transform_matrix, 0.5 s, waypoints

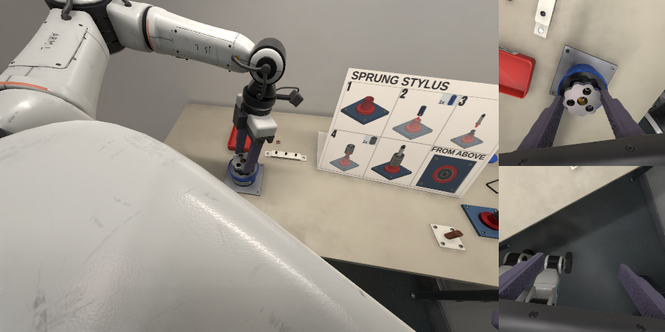R 319 -299 179, 0 0 -100, -7 -100 0, 128. L 356 262 92, -18 10 -98, -48 -88 0, 64. Base. Head 40 54. Camera 126 47 488, 45 38 -81, 65 -76 0
right matrix: 0.997 -0.074 0.000 0.319 -0.074 -0.997 0.001 -0.299 0.000 -0.001 -1.000 0.179; gripper: 0.128
left matrix: 0.858 -0.481 -0.179 0.356 -0.471 -0.877 0.098 0.262 -0.204 0.000 -0.979 0.092; gripper: 0.064
base: 0.000 0.000 0.000
head: 0.701 0.939

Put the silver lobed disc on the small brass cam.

right matrix: 0.998 -0.064 0.000 0.319 -0.064 -0.998 0.000 -0.300 0.000 0.000 -1.000 0.178
left matrix: 0.858 -0.481 -0.179 0.353 -0.470 -0.877 0.102 0.262 -0.206 -0.004 -0.979 0.091; gripper: 0.054
head: 0.700 0.939
